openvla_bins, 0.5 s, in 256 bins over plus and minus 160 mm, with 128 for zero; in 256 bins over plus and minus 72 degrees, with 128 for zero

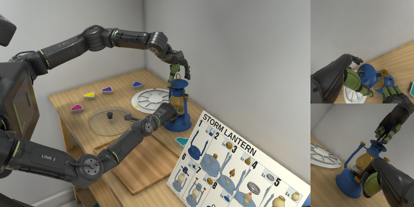R 69 56 1428, 44 31 84, 42 -90 11, 0, tips 21 44 81, 17 48 125, 6 44 74, -10 40 66, -22 38 60. L 99 -96 1383, 2 85 53, -73 38 -57, 94, tips 15 8 124, 24 -101 126, 6 -102 125, -10 -40 66, -21 -39 60. Base. Camera 870, -2 -85 -53

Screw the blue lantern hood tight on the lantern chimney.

128 128 128 128 128 128 0 128 128 128 129 127 128 128 128 128 128 128 128 128 128 128 128 133 131 128 128 129 238 128 123 128 128 132 128 128 133 128 128 128 128 128 128 128 128 128 128
